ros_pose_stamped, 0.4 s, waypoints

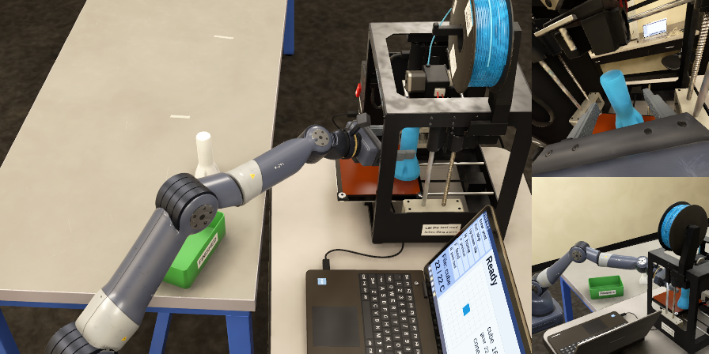R 542 -666 185, 33 -91 -26, -94 -34 0, 81. Camera -753 -400 1260, 74 3 -67, 1 -100 -3
pose: {position: {x: 0.5420, y: -0.6659, z: 0.1852}, orientation: {x: 0.652, y: -0.455, z: 0.496, w: 0.350}}
gripper: {position: 0.0810}

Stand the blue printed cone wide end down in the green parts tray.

pose: {position: {x: 0.5566, y: -0.7048, z: 0.1859}, orientation: {x: 0.651, y: -0.454, z: 0.497, w: 0.350}}
